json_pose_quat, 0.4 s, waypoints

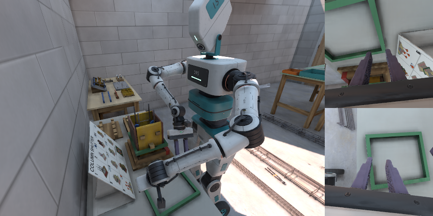R 343 216 850, 13 47 -87, 99 -12 8, 34. L 538 263 827, 2 -52 -85, 100 5 -1, 34. Base. Camera 632 719 1439, -32 -84 -44, -93 37 -3
{"right": {"position": [0.343, 0.216, 0.850], "rotation": [0.136, -0.718, -0.649, -0.210], "gripper": 0.034}, "left": {"position": [0.538, 0.263, 0.827], "rotation": [0.194, 0.662, 0.699, -0.188], "gripper": 0.034}, "base": [0.000, 0.000, 0.000]}

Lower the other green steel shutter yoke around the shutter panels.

{"right": {"position": [0.326, 0.237, 0.797], "rotation": [0.167, -0.627, -0.734, -0.202]}, "left": {"position": [0.545, 0.264, 0.776], "rotation": [0.215, 0.632, 0.720, -0.188]}}
